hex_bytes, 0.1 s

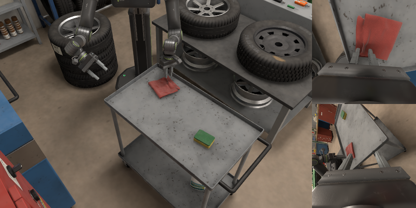R -347 1053 1156, 71 62 -34, -70 68 -22, 70. L 44 1155 1241, -4 99 -12, -83 -10 -54, 25. Camera 2001, -2 76 66, 100 3 0

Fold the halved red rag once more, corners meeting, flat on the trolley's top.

8008008008008008005CE88A8847AE7C58197976C3
